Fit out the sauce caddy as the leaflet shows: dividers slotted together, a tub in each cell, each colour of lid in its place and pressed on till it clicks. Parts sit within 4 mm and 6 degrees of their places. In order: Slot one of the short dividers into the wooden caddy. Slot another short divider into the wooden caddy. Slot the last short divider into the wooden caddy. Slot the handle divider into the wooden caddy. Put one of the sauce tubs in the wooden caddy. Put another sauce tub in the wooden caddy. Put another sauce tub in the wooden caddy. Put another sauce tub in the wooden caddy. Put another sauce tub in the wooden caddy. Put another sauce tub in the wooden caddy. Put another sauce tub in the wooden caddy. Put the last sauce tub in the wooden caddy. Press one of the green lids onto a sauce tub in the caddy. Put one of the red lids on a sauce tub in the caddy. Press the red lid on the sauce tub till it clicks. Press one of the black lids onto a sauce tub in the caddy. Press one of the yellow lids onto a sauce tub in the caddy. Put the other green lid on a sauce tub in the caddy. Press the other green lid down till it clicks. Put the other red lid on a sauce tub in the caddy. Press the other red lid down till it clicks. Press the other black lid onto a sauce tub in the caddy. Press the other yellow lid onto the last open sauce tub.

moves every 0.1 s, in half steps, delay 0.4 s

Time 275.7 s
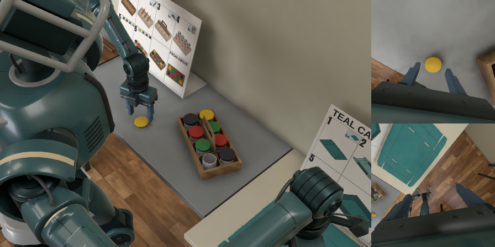C547 R543699348501600500506500400110e482668312 L461774513500600500590500456062e421676561

L500514500
hold
L500502500
L500500500500500500476
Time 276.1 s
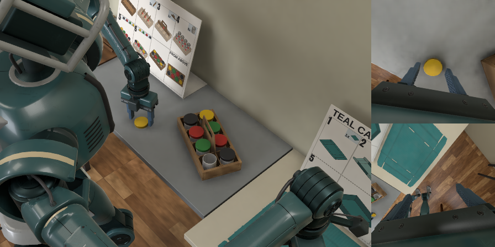C547 R543699348501600500506500400110e482668312 L461779513499600500590501456062e419683560

hold
hold
hold
hold
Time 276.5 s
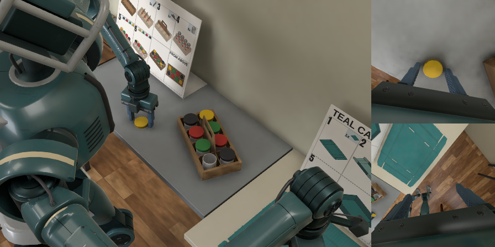C547 R543699348501600500506500400110e482668312 L461780513499600501590501456062e418685560

hold
L500500500500500500492
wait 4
L500486500
L500470500
L501450498
L505438496
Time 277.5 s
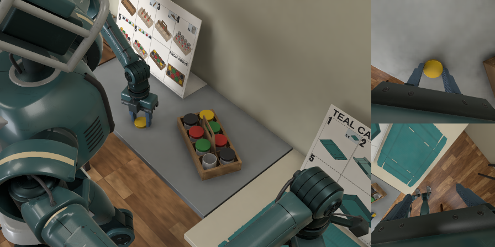C547 R543699348501600500506500400110e482668312 L461780513499600501590501456046e418685560

L518432483
L533436465
L548452450
L557468444
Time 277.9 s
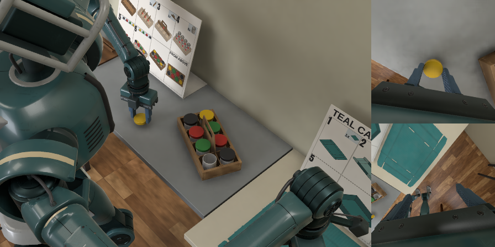C547 R543699348501600500506500400110e482668312 L460776513499600501590501456046e420678561

L562476440
L564478437501500498500
L562480436
L562480436e592558449
